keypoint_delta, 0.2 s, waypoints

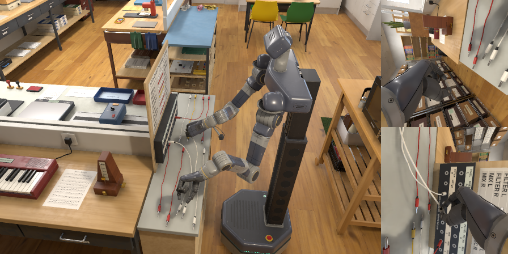R -14 1085 1341, -41 71 57, -82 0 -58, 2, tips 12 34 124, 16 58 126, 7 45 63, -10 42 56, -22 42 51. L -36 1033 837, -32 71 -63, 89 -1 -46, 13, tips 16 -27 124, 16 -66 125, 7 -43 74, -9 -40 66, -22 -39 60. Base. Camera 1222, 0 61 79, 100 1 0

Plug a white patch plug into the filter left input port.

R501495516474500482485500483t501512497i502489495m500500500r500500500l500500500 L500500500t500500500i500500500m500500500l501500500 B500500500
